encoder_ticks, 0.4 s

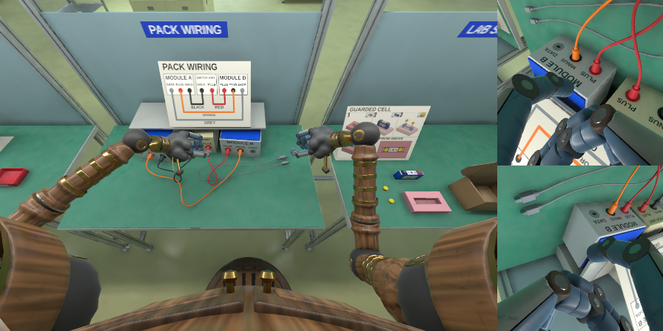R joints 70 19 -62 123 52 -95 -35, 636 -213 238, 43 54 -72, 43 58 69, 0, tips 0 35 115, 25 -1 179, 0 -8 139, -25 0 179. L joints 81 61 -103 121 72 -50 -1, 632 203 215, 41 -60 -69, -62 37 -69, 0, tips 0 -34 114, 24 0 179, -1 8 139, -25 1 179. Torso joints 495. Base. Head 0 56. Camera 106 1 877, 56 0 -83, 0 -100 0
2844,2266,1343,3448,2645,961,1651,0,0,35,115,25,-1,179,0,-8,139,-25,0,179,2971,2744,881,3422,2867,1481,2039,0,0,-34,114,24,0,179,-1,8,139,-25,1,179,495,0,0,2048,2049,2686

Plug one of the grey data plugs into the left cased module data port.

2772,2375,1361,3262,2794,992,1461,0,0,34,121,25,-1,178,0,-16,127,-25,-1,178,2837,2723,929,3339,3021,1469,1962,0,0,-34,121,24,0,179,0,16,127,-25,0,179,495,0,0,2048,2048,2686
